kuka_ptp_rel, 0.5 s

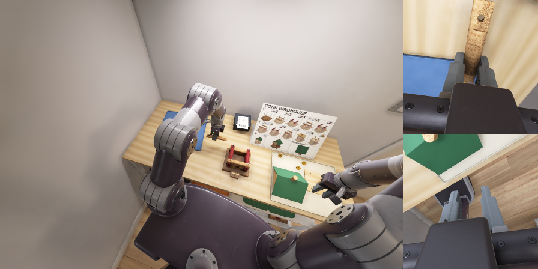R joints 28 28 14 111 0 27 -17, 379 -361 236, 0 0 -100, -20 -98 0, 30. L joints -1 42 32 74 -1 32 -76, 504 185 145, 0 1 -100, -98 -21 -1, 21. Torso joints 879. Base. Head 26 55. Camera 8 31 894, 52 26 -82, 44 -90 0

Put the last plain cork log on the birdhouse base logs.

L: PTP_REL {A1 -14.24, A2 2.38, A3 -3.52, A4 -4.28, A5 0.01, A6 5.23, A7 12.30}
L: GRIP(18.2)
